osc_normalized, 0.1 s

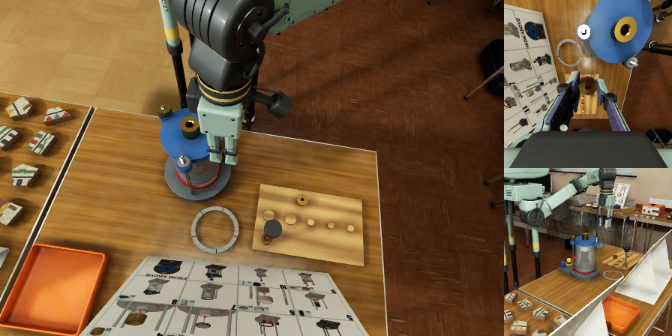R 647 104 1038, 0 1 -100, -100 6 0, 27. Base. Camera 883 134 1457, -43 4 -90, -8 99 8

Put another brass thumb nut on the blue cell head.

[0.004, -0.075, 0.006, -0.002, 0.006, 0.110, 0.71, 0.000, 0.000, 0.000]
